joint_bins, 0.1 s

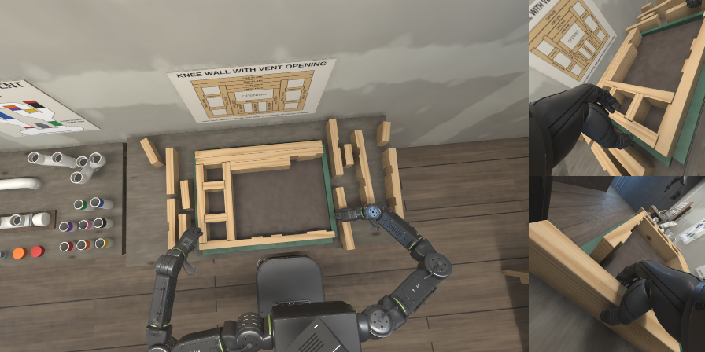R joints 66 64 -93 95 117 -53 -80, 433 -251 62, 0 0 -100, -6 100 0, 49, tips 13 9 104, 18 70 105, 4 70 106, -10 70 103, -23 71 92. L joints 110 107 -106 119 98 -61 -19, 383 421 249, 0 -1 -100, -88 48 0, 48, tips 13 -9 104, 18 -70 105, 3 -69 105, -10 -70 102, -23 -72 92. Torso joints 739. Base. Camera 386 135 1460, 20 -1 -98, -7 -100 0

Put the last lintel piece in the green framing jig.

128 128 128 128 128 128 128 140 128 131 127 128 125 128 128 125 128 128 125 128 128 126 128 128 128 128 128 128 128 128 153 128 128 128 128 128 128 128 128 128 128 128 128 128 128 128 128 128 128 128
